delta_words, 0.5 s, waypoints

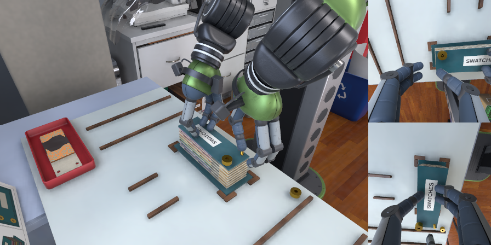R 27 348 450, 0 100 0, 69 0 72, 20, tips 0 -19 146, 12 18 147, -12 17 146. L 110 329 348, 1 100 -4, -43 4 90, 26, tips 0 22 146, 12 -21 147, -12 -21 147. Base. Camera 446, -2 60 80, 100 3 0

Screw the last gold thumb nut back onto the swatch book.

R right 0 tipaway 0 close 1t500501499i500500499m500499500 L left 26 up 2 away 6 cw 17 close 1t500499500i500499500m500500500 B500500500
